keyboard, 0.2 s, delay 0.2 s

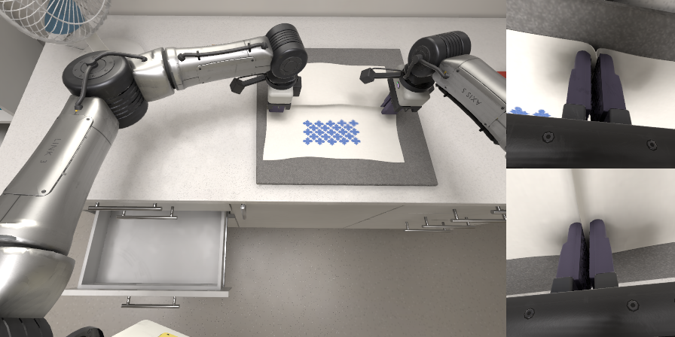R 357 526 375, 1 100 0, 3 0 100, 4. L 62 526 382, 0 100 0, 3 0 100, 5. Base. Camera 1462, 0 93 36, 100 0 0

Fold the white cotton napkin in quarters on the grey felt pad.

R> r36 s23 x4 L> r37 s24 x5
